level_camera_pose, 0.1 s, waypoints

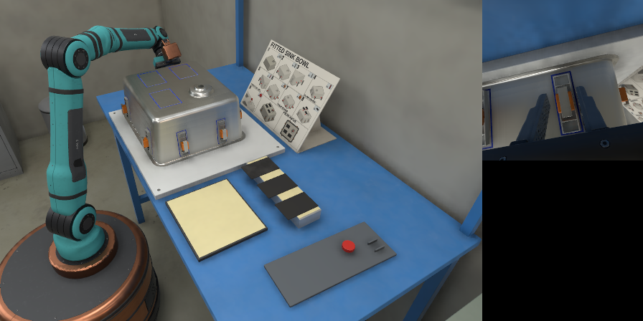R -295 729 1471, 39 61 -68, 87 0 50, 36. Base. Camera 794, 0 63 78, 100 0 0
R426682618539561432587500550036 B500500500

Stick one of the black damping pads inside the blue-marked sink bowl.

R426682619539561431587500550036
